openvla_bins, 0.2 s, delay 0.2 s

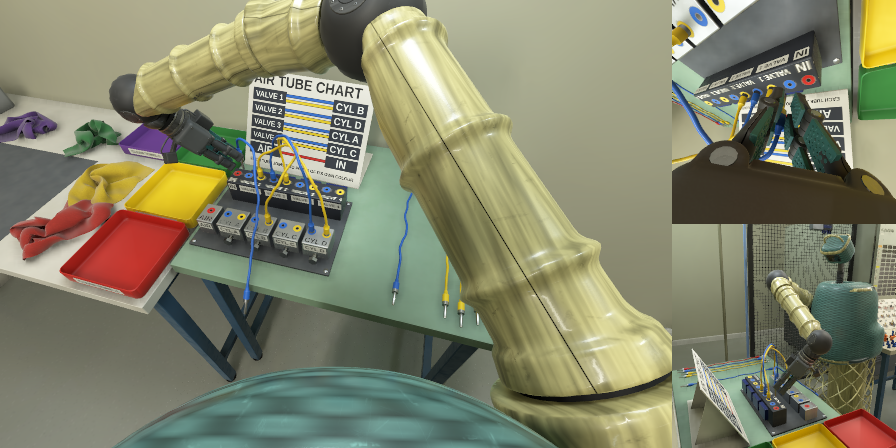R -265 -167 775, 48 30 82, -55 -63 55, 12. Camera 1453, 0 -65 -76

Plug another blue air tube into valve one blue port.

128 130 132 128 127 128 0
